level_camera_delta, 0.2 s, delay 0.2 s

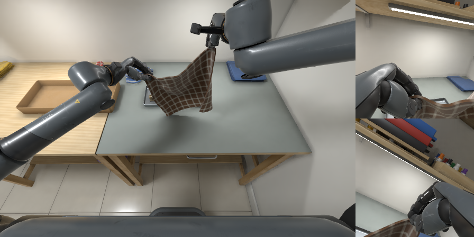R 104 257 472, -11 92 39, 14 -37 92, 0, tips 16 48 121, 24 53 123, 6 56 125, -14 43 57. L -114 380 472, 70 69 18, 9 17 -98, 0, tips 18 -40 122, 24 -58 125, 6 -54 123, -14 -43 57. Base. Head 0 54. Camera 628, 0 81 58, 100 0 0

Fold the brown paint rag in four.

R511508500500496501500t506526484i499485493m500483490r500500500 L492469500506495523500t504468483i498519491m500515492r500500500 B500500500
